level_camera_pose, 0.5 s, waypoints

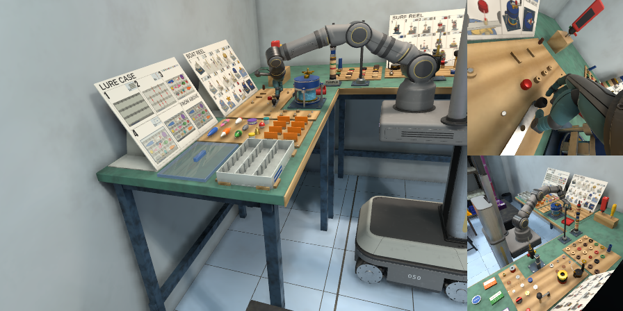R 156 395 1447, 0 100 0, 29 0 96, 20, tips 13 17 91, 14 62 92, 5 36 62. Base. Camera 1223, -5 42 91, 99 11 0
R539599612500600500529500596020t500500500i500500500m500500500 B500500500

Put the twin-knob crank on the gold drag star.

R539600612500600500529500596015t501504499i501494499m500500499
